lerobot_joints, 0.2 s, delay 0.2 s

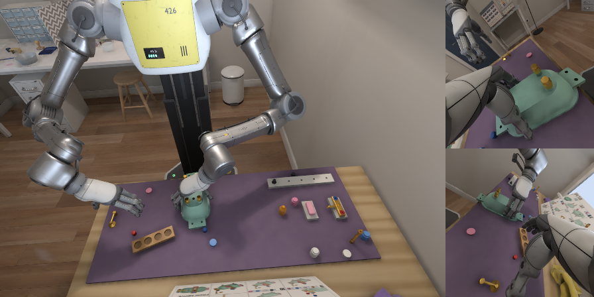R joints 23 43 -31 112 71 -73 -36, 538 -189 121, 0 0 -100, 17 99 0, 104, tips 7 -23 126, 25 126 127, 7 126 127, -11 127 123. L joints 26 34 -55 110 54 -60 -23, 481 46 45, 0 0 -100, -11 99 0, 104, tips 9 10 133, 25 -112 135, 6 -113 135, -11 -113 132. Torso joints 841. Base. Camera 947 163 780, -69 1 -72, 6 100 -5
{"right_j1.pos": 22.7, "right_j2.pos": 42.7, "right_j3.pos": -31.4, "right_j4.pos": 111.9, "right_j5.pos": 70.8, "right_j6.pos": -72.5, "right_j7.pos": -35.7, "right_grip.pos": 100, "right_thumb_x.pos": 7.2, "right_thumb_y.pos": -23.5, "right_thumb_z.pos": 126.3, "right_index_x.pos": 24.7, "right_index_y.pos": 126.1, "right_index_z.pos": 126.6, "right_middle_x.pos": 6.5, "right_middle_y.pos": 126.5, "right_middle_z.pos": 126.7, "right_ring_x.pos": -11.3, "right_ring_y.pos": 126.6, "right_ring_z.pos": 123.1, "left_j1.pos": 26.3, "left_j2.pos": 34.0, "left_j3.pos": -54.8, "left_j4.pos": 110.3, "left_j5.pos": 54.4, "left_j6.pos": -59.9, "left_j7.pos": -22.7, "left_grip.pos": 100, "left_thumb_x.pos": 8.7, "left_thumb_y.pos": 10.3, "left_thumb_z.pos": 132.9, "left_index_x.pos": 24.7, "left_index_y.pos": -112.4, "left_index_z.pos": 134.9, "left_middle_x.pos": 6.2, "left_middle_y.pos": -112.8, "left_middle_z.pos": 135.1, "left_ring_x.pos": -11.3, "left_ring_y.pos": -112.8, "left_ring_z.pos": 131.5, "t1.pos": 841.1, "forward.pos": 0.0, "left.pos": 0.0, "turn_left.pos": 0.0}

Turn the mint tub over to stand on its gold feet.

{"right_j1.pos": 22.7, "right_j2.pos": 42.7, "right_j3.pos": -31.4, "right_j4.pos": 111.9, "right_j5.pos": 70.8, "right_j6.pos": -72.5, "right_j7.pos": -35.7, "right_grip.pos": 100, "right_thumb_x.pos": 7.2, "right_thumb_y.pos": -23.6, "right_thumb_z.pos": 125.5, "right_index_x.pos": 24.7, "right_index_y.pos": 125.7, "right_index_z.pos": 126.4, "right_middle_x.pos": 6.5, "right_middle_y.pos": 125.6, "right_middle_z.pos": 126.8, "right_ring_x.pos": -11.4, "right_ring_y.pos": 126.6, "right_ring_z.pos": 123.1, "left_j1.pos": 26.1, "left_j2.pos": 33.9, "left_j3.pos": -54.9, "left_j4.pos": 109.8, "left_j5.pos": 54.2, "left_j6.pos": -59.4, "left_j7.pos": -23.2, "left_grip.pos": 100, "left_thumb_x.pos": 8.8, "left_thumb_y.pos": 8.8, "left_thumb_z.pos": 133.6, "left_index_x.pos": 24.7, "left_index_y.pos": -110.9, "left_index_z.pos": 135.4, "left_middle_x.pos": 6.2, "left_middle_y.pos": -110.8, "left_middle_z.pos": 135.1, "left_ring_x.pos": -11.3, "left_ring_y.pos": -111.4, "left_ring_z.pos": 131.5, "t1.pos": 841.1, "forward.pos": 0.1, "left.pos": -0.1, "turn_left.pos": 0.0}
